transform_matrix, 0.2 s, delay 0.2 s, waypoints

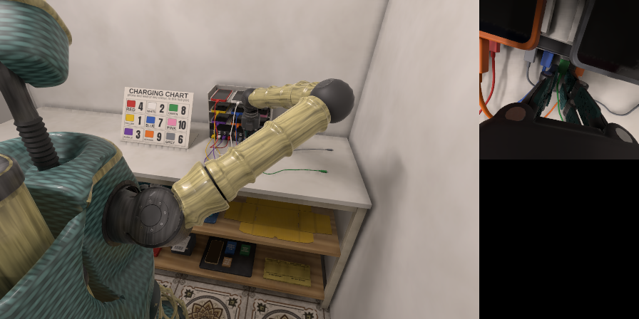R 779 -354 796, 15 -1 -99, -3 -100 0, 15. Base. Camera -329 -454 1392, 84 11 -54, 15 -99 3
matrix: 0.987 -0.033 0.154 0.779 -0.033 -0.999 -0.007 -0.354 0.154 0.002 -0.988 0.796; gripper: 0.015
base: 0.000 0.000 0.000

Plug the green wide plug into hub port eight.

matrix: 0.986 -0.048 0.159 0.791 -0.047 -0.999 -0.009 -0.355 0.160 0.001 -0.987 0.796; gripper: 0.005
base: 0.000 0.000 0.001
